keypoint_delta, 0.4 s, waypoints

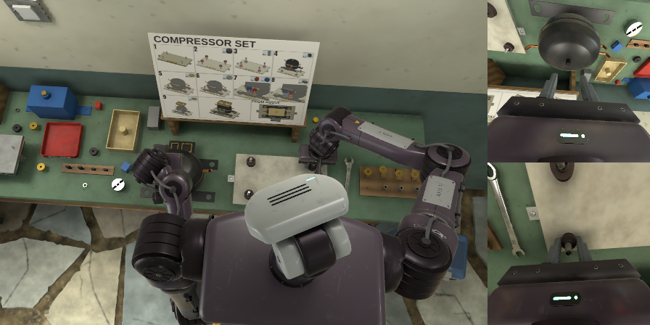R 224 1309 435, 0 100 0, -100 0 6, 29. L -210 1128 393, 3 91 41, -100 0 6, 44. Base. Camera 1339, 0 95 32, 100 0 0

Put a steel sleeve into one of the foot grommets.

R500500500496499500505499500 L500500500 B500500500
